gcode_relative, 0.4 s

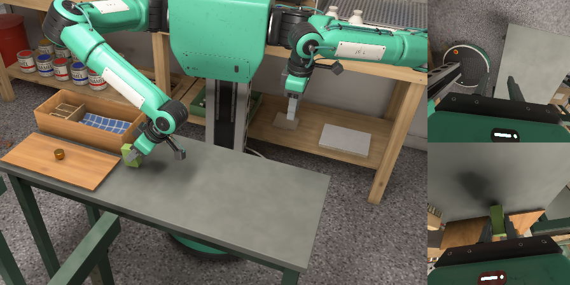R 542 -146 50, -6 -61 -79, 99 -11 1, 25. L 400 282 184, 1 0 -100, 99 -14 1, 41. Base. Camera 1366 280 831, -76 -17 -63, -24 97 2

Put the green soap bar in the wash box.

T1 G91 G1 X9.4 Y4.1 Z4.4 A15.7 B-1.6 C-0.1 S15.6
